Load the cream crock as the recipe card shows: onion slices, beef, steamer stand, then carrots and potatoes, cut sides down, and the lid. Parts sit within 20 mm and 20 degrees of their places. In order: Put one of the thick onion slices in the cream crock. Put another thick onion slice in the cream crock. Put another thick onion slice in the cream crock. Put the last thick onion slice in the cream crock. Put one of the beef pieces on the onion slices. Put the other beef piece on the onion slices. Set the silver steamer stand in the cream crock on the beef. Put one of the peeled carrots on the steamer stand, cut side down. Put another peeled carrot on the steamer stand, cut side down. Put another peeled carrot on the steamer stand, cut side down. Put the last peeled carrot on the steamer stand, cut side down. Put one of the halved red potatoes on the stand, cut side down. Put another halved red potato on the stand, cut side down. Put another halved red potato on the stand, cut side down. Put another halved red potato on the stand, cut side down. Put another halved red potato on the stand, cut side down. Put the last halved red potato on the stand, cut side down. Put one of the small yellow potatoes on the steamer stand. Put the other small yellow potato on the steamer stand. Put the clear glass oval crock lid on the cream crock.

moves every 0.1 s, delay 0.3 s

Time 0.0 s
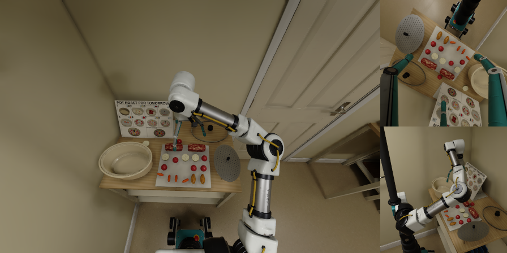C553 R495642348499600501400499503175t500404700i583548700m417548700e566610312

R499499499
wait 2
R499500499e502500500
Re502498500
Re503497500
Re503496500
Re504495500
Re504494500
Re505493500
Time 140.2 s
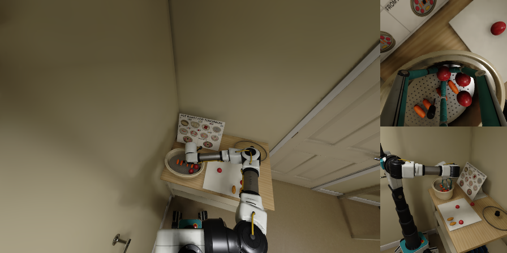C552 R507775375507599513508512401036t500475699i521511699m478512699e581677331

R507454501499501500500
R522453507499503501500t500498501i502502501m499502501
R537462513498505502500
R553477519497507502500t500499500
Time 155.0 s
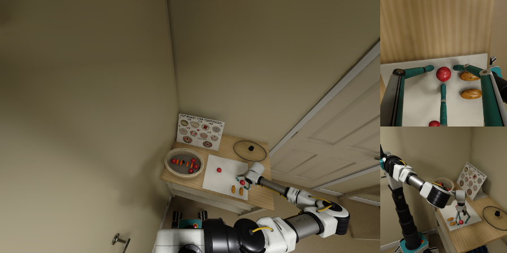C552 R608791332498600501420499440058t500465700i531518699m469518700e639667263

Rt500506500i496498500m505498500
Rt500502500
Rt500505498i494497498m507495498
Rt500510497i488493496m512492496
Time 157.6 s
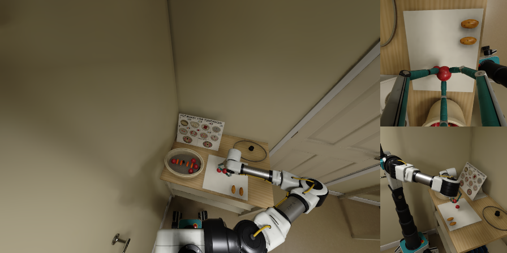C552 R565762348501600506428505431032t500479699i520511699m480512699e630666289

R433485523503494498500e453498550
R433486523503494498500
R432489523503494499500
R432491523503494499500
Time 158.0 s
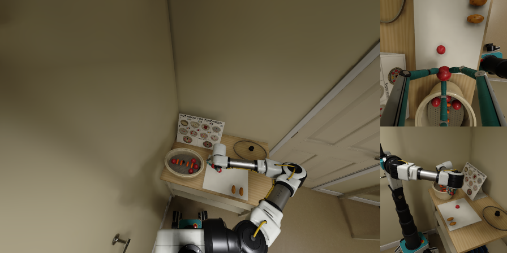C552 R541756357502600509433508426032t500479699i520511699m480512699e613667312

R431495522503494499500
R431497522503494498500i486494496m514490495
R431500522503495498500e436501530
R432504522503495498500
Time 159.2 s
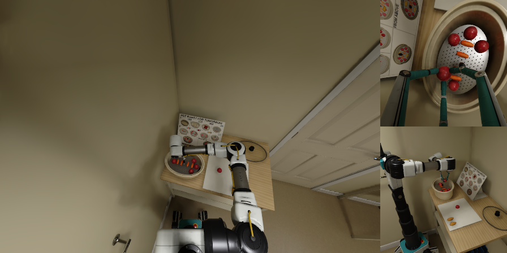C553 R479762381506598517448517416032t500479699i519512699m480512699e554674338

R499514499
hold
Rt500509498i488492496m515491495
hold
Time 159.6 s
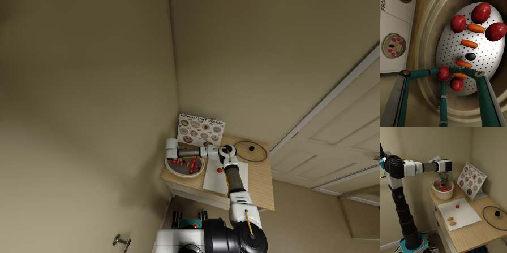C553 R475772382506598517449518416032t500479699i519512699m480512699e551679337

hold
Rt500505499i493497498m507496498
R499500500t500501500i500501500m499500500
R499499500t500499500
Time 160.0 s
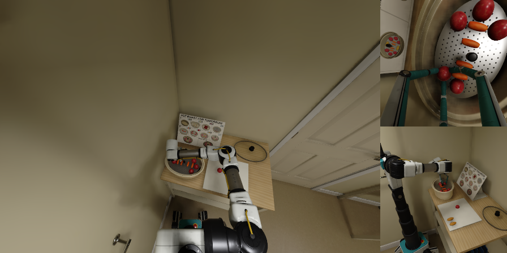C553 R475774382506598518449518416032t500479699i520511699m480512699e551680337

R499497500t500499500i501501500m499500500
R499490500t500498500i502501500m499501500
R500481499t500497500m498501500e503487503
R504467498500502500500t500493500i505502500m496503500
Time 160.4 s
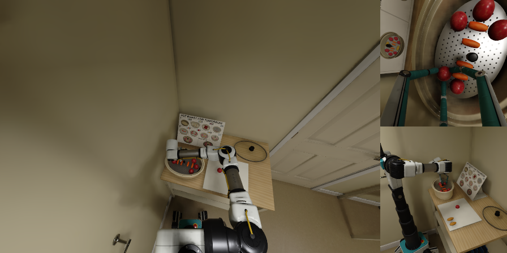C552 R475774383506598518448518416035t500477699i521512699m478513699e551680337

R511456496500505501500i504502500
R523453493499511503500
R537457490499516504500t500499500m499500500
R547466488498521504500
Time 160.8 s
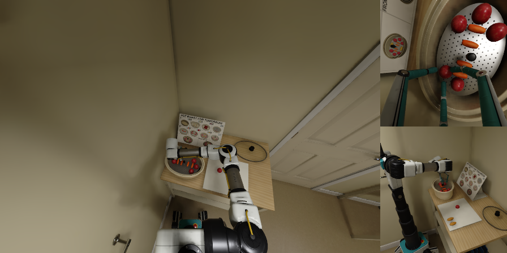C553 R476767383506598518448518417045t500471699i525514699m475515700e554675338

R553476486498523504500
R557486484497523504500i501500500e556495486
R558493484497523504500e557498482
R559499484497523504500e557500478
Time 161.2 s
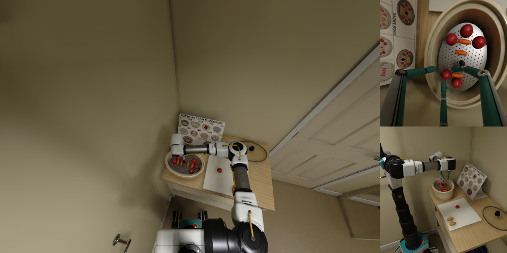C553 R488754379504599516432515428048t500469699i526515699m474515700e570670336

R559503484497524504500
R558506484497524503500
R558509484497523503500
R558512484497523503500
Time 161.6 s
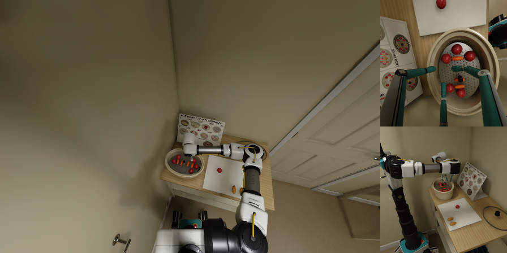C552 R508752373503599512415509448048t500469699i527515699m474515700e589670329

R558514484497523502500
R556517484497524502500
R555518485498524502500e539503465
R554521486497524502500
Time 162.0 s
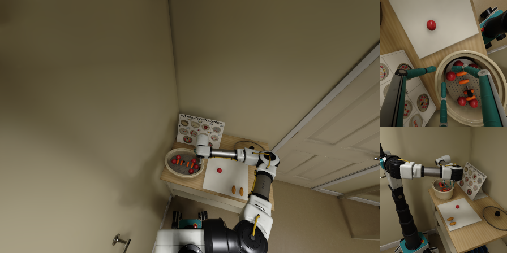C552 R527756367501600509404504472048t500469699i527515699m474515700e605672319

R553524486497523502500
R551529486497523502500
R549534486497522501500
R541539488498518501500
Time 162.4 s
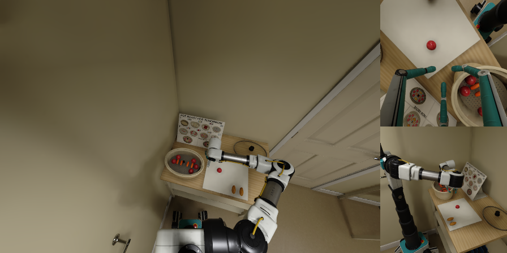C552 R545762362501600505400501500048t500469699i527515699m474515700e617673307

R531541490499512500500
R517537493
R506528496
R500516498500501500500
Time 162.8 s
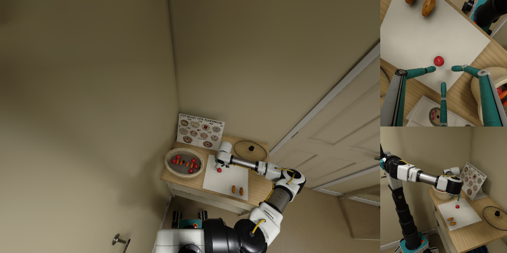C552 R560774357499600502403499523048t500469699i527515699m474515700e623677298

R498507499
hold
hold
hold
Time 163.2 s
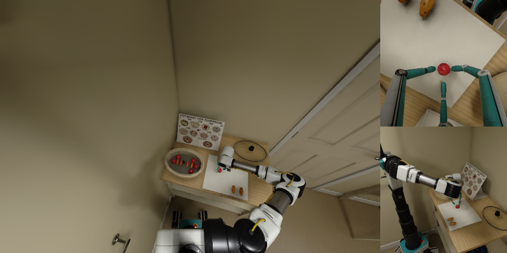C552 R563783356500600502404499527048t500469699i527515699m474515700e622680297

R499504499t500497500i502502500m497502500e500497501
R499509499t500494500i505503500m495503500e499500501
R499515499
R499517499
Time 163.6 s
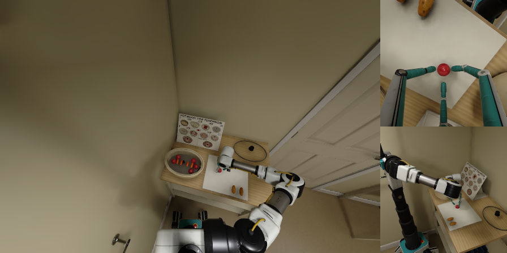C552 R563784356500600502404499527050t500469699i527515699m473516700e622680297

R500516499
R499512499
R499506499
hold
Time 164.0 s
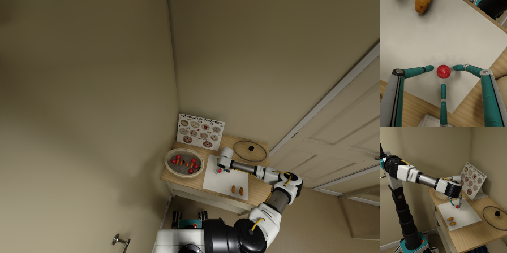C552 R563789356500600501404499527059t500464699i531518699m469518700e621681298

hold
hold
Rt500503500i498499500m502499500
Rt500508500i493496500m507496500
Rt500512500i490495500m510494500
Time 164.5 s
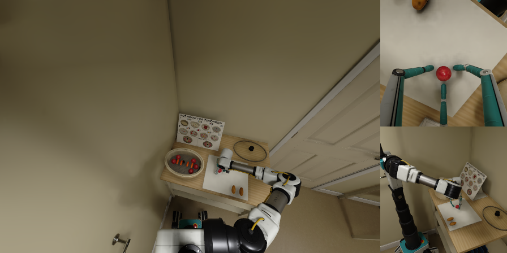C552 R563791356500600502404499527060t500464699i532518699m469518700e621683298

Rt500512500i490495500m510494500
Rt500501500i499500500m502499500
Rt500504499i494496499m507496498
Rt500509497i489493497m512493496
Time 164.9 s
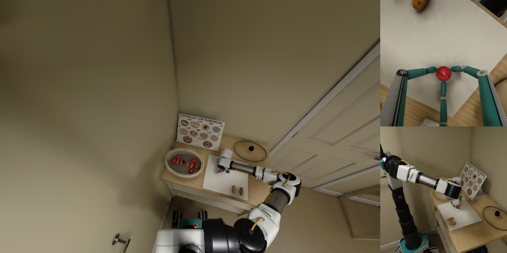C552 R563791356500600502404499527037t500476700i522513699m478513700e621683298

hold
hold
Ri489494497
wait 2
R499490499
R498480500
R493463500500502500500
R485451500499505500500
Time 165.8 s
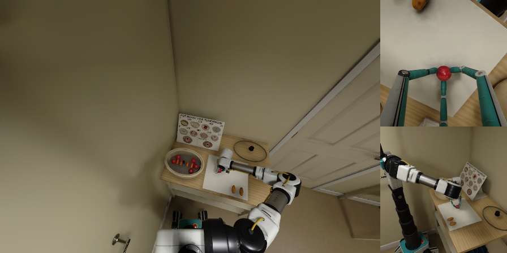C552 R563791356500600502404499527034t500477699i521512699m480512699e621683298

R473444499499512500500
R463445499498518500500t500506499i492495498m508495498
R453450499497522500500e485487524
R445455500497523500500i492495497
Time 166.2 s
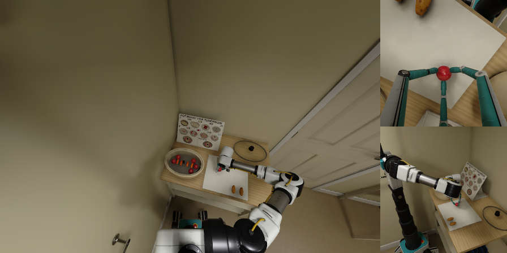C552 R561782356499600502404499529034t500477699i521513699m480512699e622679298

R439461500496524500500
R435466500496524500500
R434471500496525500500
R433475500497525500500t500507498i491494497m510495497
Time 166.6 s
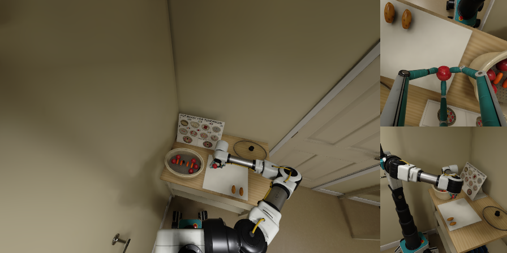C552 R545764355499600499415500552035t500477699i521512699m479512699e615675308

R433479499497525500500e456499533
R432483498497524499500t500508498i490494497m511494497
R432488498496524499500t500509497i489493496m512493496
R431493499496524499500i488492496m513493496
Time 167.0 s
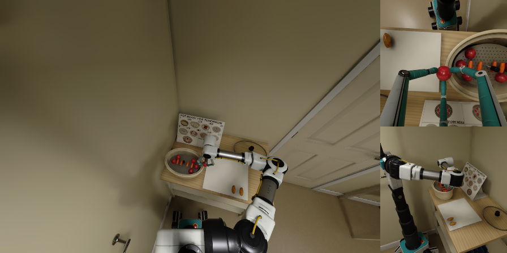C552 R522754355499600495433503574034t500477699i521512699m480512699e601675320

R431499501497524499500
R430506502497524499500
R431513502497524499500e441511517
R433521502497524499500
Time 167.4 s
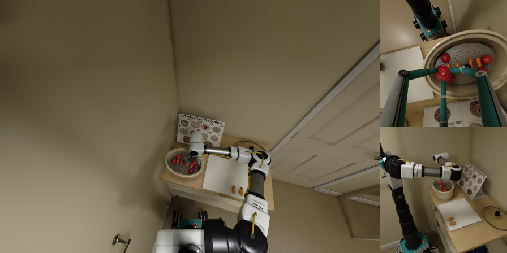C552 R503751355498600492453506588034t500477698i521512699m480512699e588676328

R441531501498520499500
R452540500498515499500
R468543499499509500500
R482541500
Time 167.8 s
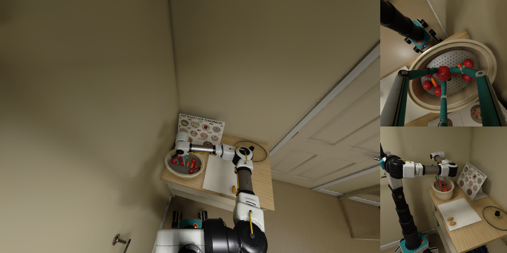C553 R477755356497599488482512598034t500477698i521512699m480512699e563681335

R493533500
R498524500t500505500i492495498m508495498
R499514498t500505499
R499505499501500500500
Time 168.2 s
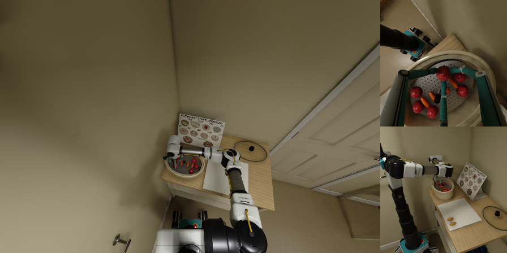C553 R467768356497599486493514599034t500477698i521512699m480512699e556687334

Rm508495497
hold
hold
R499500499t500503499i496498499m504498499
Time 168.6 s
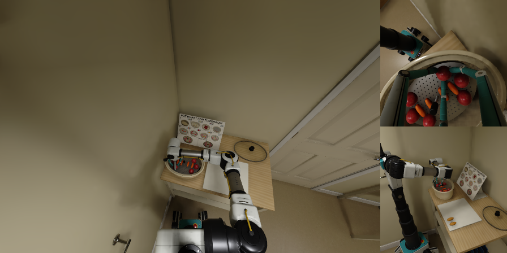C553 R466774357496599487493513599034t500477699i521512699m480512699e555691333

R499501499t500501500i500500501m500500501
Rt500499500i501500500m499501500
R499499499t500498500i501501500m499501500
R500491499t500498500i502501500m498501500
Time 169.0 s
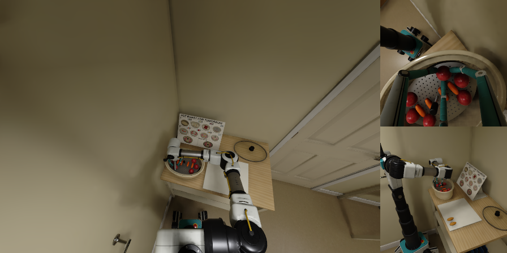C552 R466774357496599487493513599034t500476699i521512699m480512699e555691333

R500480499t500495500i504502500m495503500e503488504
R503466498
R508458496500499500500t500497500m497502500
R524457490501496500500i501501500
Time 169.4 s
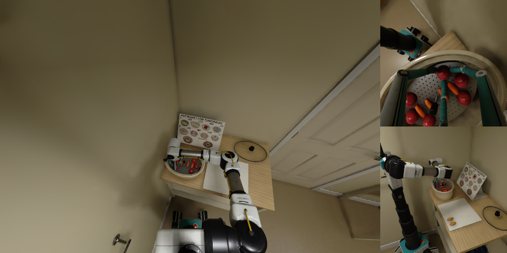C553 R466773357496599487493513599040t500474699i523514699m478513699e555690334

R542462484501492500500m499500500
R556472479502487501500
R564482476502484501500e565487486
R566491475502482501500
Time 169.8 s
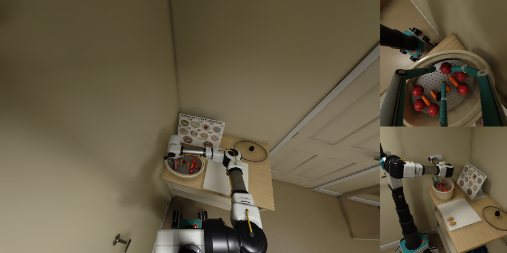C553 R469762356496599487492512599047t500470699i526515699m474515699e560685335

R566496475502481501500
R566499475502481500500
R567501476502481500500
R567502475502481500500t500499500
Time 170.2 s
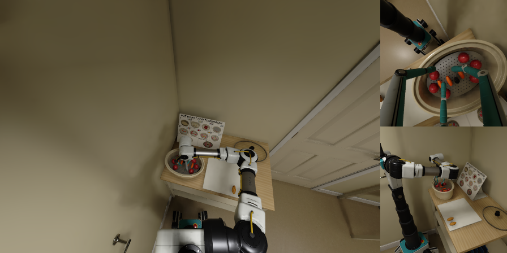C552 R492755348497599490473508596048t500470699i526515699m473515699e586680329

R567503475502480500500
R566505475502480500500e558488454
R565508476503480500500
R565511476502481500500
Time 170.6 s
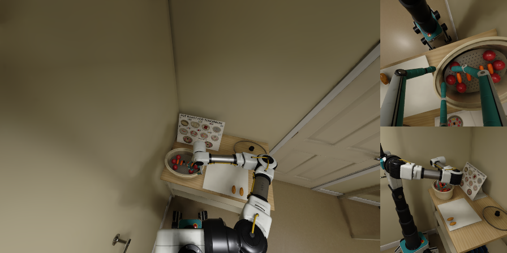C552 R515756340497600493452505588048t500469699i526515699m473515699e606678316

R565512477502481500500
R565513476502481500500
R565514476503481500500
R565515476503481499500
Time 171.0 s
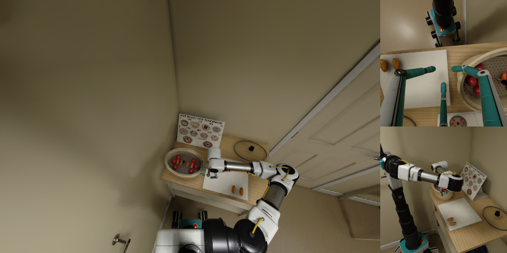C552 R535758334498600495436502577048t500469699i526515699m473515699e619675304

R565517476503480499500
R565518476502480499500
R564520476502480499500
R564522476502481499500
